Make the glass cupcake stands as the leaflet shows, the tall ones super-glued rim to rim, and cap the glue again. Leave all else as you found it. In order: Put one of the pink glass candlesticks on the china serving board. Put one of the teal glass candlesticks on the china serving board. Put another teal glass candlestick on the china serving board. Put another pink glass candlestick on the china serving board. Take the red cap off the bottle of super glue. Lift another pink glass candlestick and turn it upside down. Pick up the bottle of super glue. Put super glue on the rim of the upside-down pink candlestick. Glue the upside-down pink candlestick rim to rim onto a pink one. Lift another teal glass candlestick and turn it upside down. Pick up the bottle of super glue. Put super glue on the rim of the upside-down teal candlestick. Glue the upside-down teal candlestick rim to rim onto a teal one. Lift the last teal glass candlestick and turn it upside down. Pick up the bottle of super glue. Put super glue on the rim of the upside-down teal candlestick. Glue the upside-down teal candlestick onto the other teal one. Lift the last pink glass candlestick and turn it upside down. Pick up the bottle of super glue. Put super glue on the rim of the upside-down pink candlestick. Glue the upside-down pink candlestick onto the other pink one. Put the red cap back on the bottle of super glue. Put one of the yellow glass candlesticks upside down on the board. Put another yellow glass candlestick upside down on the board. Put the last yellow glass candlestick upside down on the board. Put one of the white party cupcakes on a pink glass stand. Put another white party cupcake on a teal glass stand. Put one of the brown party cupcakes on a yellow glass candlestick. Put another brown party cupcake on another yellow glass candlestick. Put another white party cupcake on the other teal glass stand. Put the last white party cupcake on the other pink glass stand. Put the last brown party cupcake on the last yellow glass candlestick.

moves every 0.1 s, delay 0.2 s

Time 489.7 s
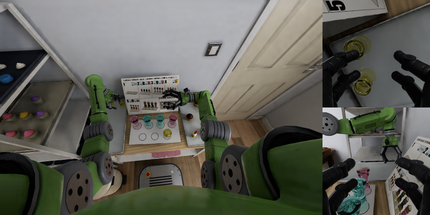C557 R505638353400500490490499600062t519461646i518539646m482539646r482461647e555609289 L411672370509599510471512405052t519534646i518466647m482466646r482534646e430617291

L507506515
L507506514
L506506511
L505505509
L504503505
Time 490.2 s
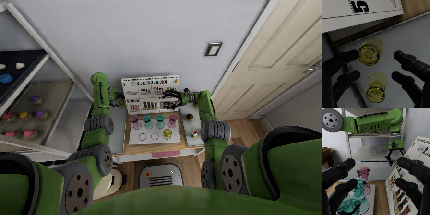C557 R505638353400500490490499600062t519461646i518539646m482539646r482461647e555609289 L414676378509599510471512405052t519534646i518466647m482466646r482534646e431613298

L502502502
hold
hold
L501499499
hold
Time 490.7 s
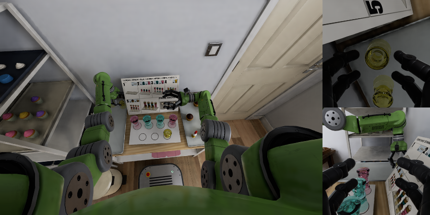C557 R505638353400500490490499600062t519461646i518539646m482539646r482461647e555609289 L415677380509599510471512405052t519534646i518466647m482466646r482534646e431612299

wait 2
L500501498
L500502499
L501505499
L502506499
L502510499
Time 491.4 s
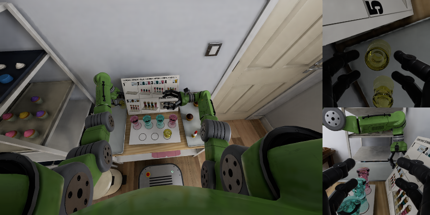C557 R505638353400500490490499600062t519461646i518539646m482539646r482461647e555609289 L416678381509599510471512405052t519534646i518466647m482466646r482534646e431612299

L502511500
L502511501
L502508501
L501506500
L501503499
